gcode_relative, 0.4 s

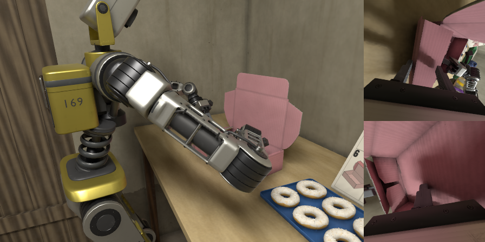R 442 -75 17, 19 67 -72, 3 -74 -68, 0. L 452 84 83, 2 -69 -73, 2 -73 69, 60. Base. Camera -119 -773 477, 43 84 -32, 88 -47 -5

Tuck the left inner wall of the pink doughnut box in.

T2 G91 G1 X0.2 Y-28.3 Z0.8 A16.3 B0.3 C-0.1 S59.6
